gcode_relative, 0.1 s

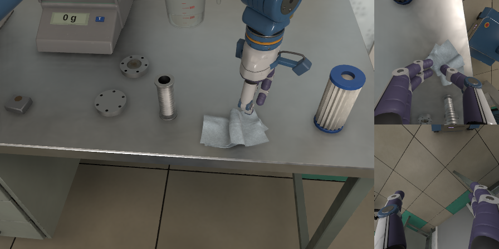R 659 -225 92, 0 0 -100, 0 100 0, 126, tips 0 -75 146, 12 74 147, -12 74 147. L 631 266 65, -1 1 -100, -92 -38 0, 14, tips 0 16 145, 12 -15 146, -12 -15 147. Camera 252 -32 565, 38 52 -77, 78 -63 -4

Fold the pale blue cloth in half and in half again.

T2 G91 G1 X1.4 Y-1.2 Z-0.4 A-0.1 B-0.2 C4.1 S14.2
